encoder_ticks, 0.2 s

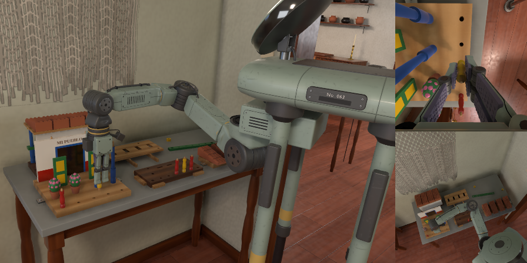R joints 27 106 -82 108 108 -92 13, 629 230 73, 0 0 -100, -94 34 0, 13. Torso joints 553. Base. Camera -108 941 590, 45 -83 -33, -86 -50 7
2351,3256,1111,3278,3272,1004,2195,13,553,0,0,2048

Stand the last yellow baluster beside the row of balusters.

2443,3263,1157,3344,3301,985,2180,0,552,0,0,2048
